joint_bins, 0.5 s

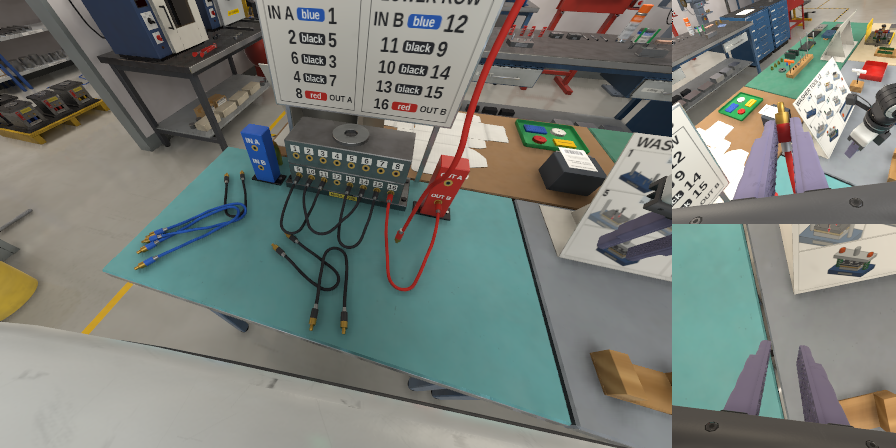R joints 82 82 -72 113 79 -91 56, 440 -445 1029, 26 -13 -96, -44 -90 0, 30. L joints 121 19 -75 85 102 -51 18, 498 -139 1413, 43 -80 -41, -88 -48 0, 15. Torso joints 402. Base. Head 10 52. Camera 144 13 1364, 61 11 -79, 17 -98 0

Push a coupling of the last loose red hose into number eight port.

129 128 128 128 128 127 128 60 133 83 119 90 120 138 135 0 127 128 128 128 128 128
